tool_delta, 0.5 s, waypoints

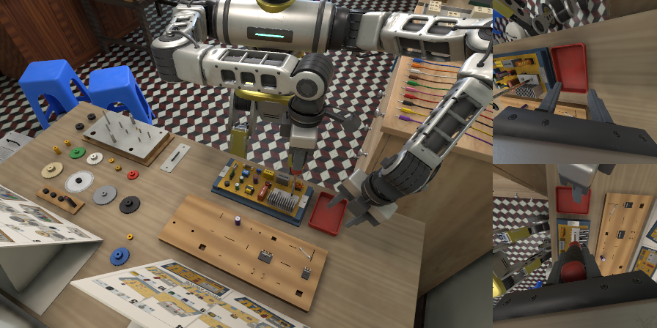R 102 497 422, 0 100 0, -17 0 -99, 29. L 212 622 356, -31 94 15, 64 32 -70, 50. Base. Camera 673, -2 77 64, 100 2 0

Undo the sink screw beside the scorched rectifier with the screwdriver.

R501500500500500625471 L500501500 B500500500
